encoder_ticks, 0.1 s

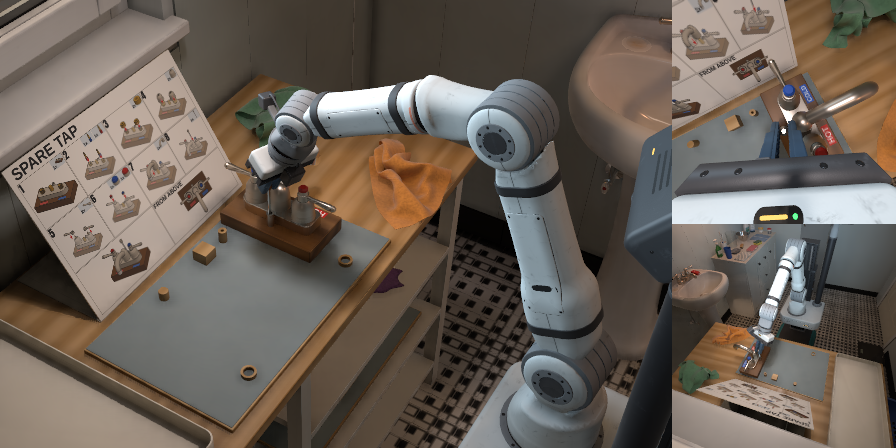R joints 3 17 101 -11 37 25, 653 -60 139, 43 -14 -89, -35 -93 -2, 11. Torso joints 296. Base. Camera -123 968 1215, 39 -63 -67, -84 -54 1
2085,2241,3196,1918,2463,2338,11,296,0,0,2048

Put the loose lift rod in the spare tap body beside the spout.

2084,2244,3193,1914,2469,2340,25,295,0,0,2048
